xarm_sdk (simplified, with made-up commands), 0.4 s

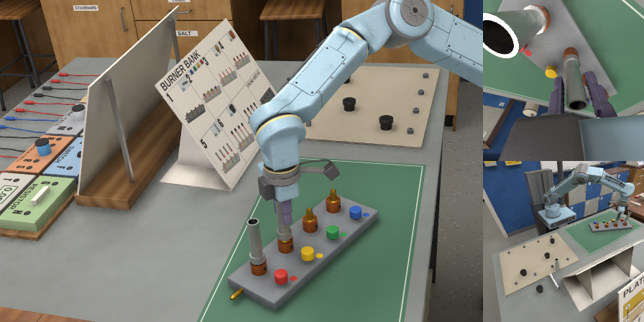R 562 350 113, 0 0 -100, 61 -80 0, 31. Base. Camera 262 1320 860, 31 -80 -52, -95 -30 -11
arm.set_servo_cartesian([561.6, 350.0, 112.8, -179.9, 0.2, 37.3])
arm.set_gripper_position(361)
base.move(0.0, 0.0, 0.0)

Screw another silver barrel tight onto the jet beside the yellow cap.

arm.set_servo_cartesian([559.7, 346.6, 112.7, -179.9, 0.2, 55.3])
